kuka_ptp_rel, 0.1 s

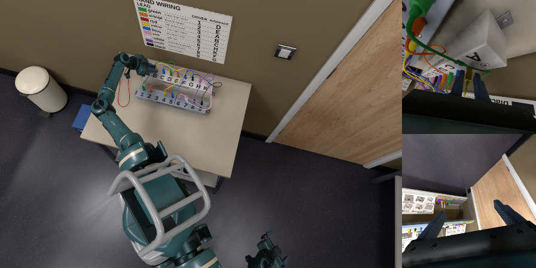R joints 79 88 -109 136 -160 49 -103, 410 -329 99, 71 0 -71, 0 100 0, 110. L joints 132 113 -128 56 119 -63 -72, 298 746 100, 70 -9 -70, 13 99 0, 22. Torso joints 392. Base. Camera 95 -113 1344, 19 30 -93, 89 -46 3

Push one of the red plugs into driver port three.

R: PTP_REL {A1 0.00, A2 -0.05, A3 0.00, A4 -0.05, A5 0.04, A6 -0.01, A7 -0.01}
L: PTP_REL {A1 -1.66, A2 0.50, A3 2.81, A4 0.87, A5 -0.78, A6 -1.07, A7 0.71}
L: GRIP(25.5)
